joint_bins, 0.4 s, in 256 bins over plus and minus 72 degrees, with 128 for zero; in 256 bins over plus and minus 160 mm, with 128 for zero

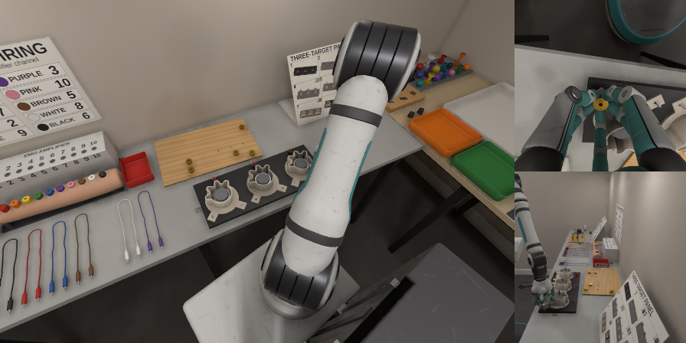R joints 60 35 113 10 33 -102, 317 -405 39, 7 6 -100, 83 55 9, 19, tips 0 -17 147, 16 -5 146, 11 15 147, -10 14 146, -16 -5 147. Torso joints 679. Base. Head -37 54. Camera 0 140 816, 47 -36 -81, -60 -80 0

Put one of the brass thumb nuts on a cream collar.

128 128 128 128 128 128 10 127 118 133 141 123 136 135 142 136 121 137 134 118 124 133 128 128 128 128 128 128
